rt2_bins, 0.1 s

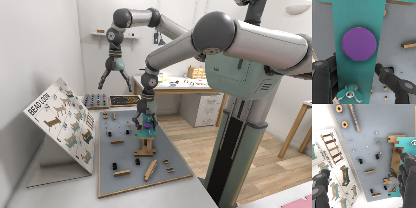R 570 -270 242, 0 0 -100, -95 31 0, 126, tips 0 -76 145, 23 74 147, 0 74 147, -23 74 147. L 465 -115 80, 3 -2 -100, 93 -36 3, 36, tips 0 28 145, 23 -26 147, 0 -26 146, -23 -26 146. Camera 720 466 456, -43 -82 -37, -90 43 9

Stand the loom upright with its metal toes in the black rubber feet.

0 128 128 128 128 128 128 0 128 128 128 128 128 128 128 128 128 128 128 128 127 128 127 133 138 128 181 128 128 128 128 128 128 128 128 128 128 128 128
